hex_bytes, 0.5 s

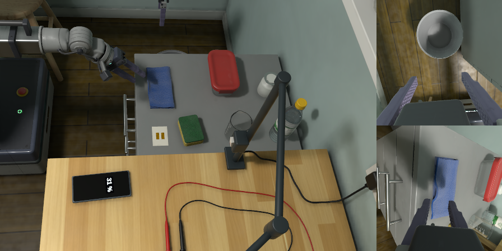R -45 1014 721, 65 75 8, 75 -66 10, 32. L 26 1073 1065, 0 100 0, 9 0 -100, 80. Camera 1687, 11 87 47, 99 -12 0

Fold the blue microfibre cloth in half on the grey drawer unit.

7FB7B36A36D67F88039807FD8007FC800800800000
